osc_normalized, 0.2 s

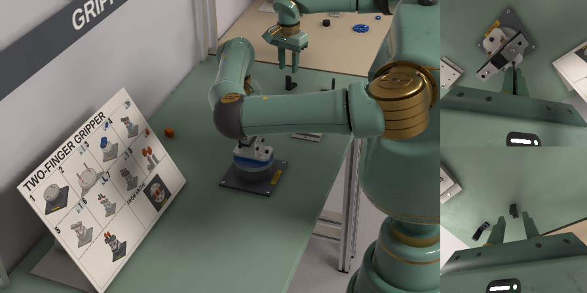R 480 -437 932, 0 -1 -100, 96 -27 0, 36. L 463 12 992, 0 0 -100, 80 60 0, 4. Base. Camera -87 1283 1923, 35 -74 -58, -92 -39 -6

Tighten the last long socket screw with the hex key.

[0.000, 0.000, 0.000, 0.000, 0.000, 0.000, 0.34, 0.002, 0.001, 0.025, -0.005, -0.003, -0.169, 1.00, 0.000, 0.000, 0.000]
